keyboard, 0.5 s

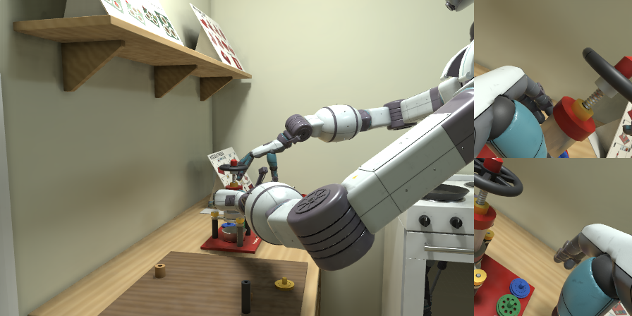R 78 262 1480, -17 98 3, -97 -17 15, 119, tips 21 -14 152, 30 130 154, 6 130 154. L -13 309 1315, 15 34 93, 99 1 -16, 68, tips 21 -14 153, 29 -102 155, 5 -102 154. Base. Camera 457, 0 12 99, 100 1 0

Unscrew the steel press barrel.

L> a1 f1 w1 e19
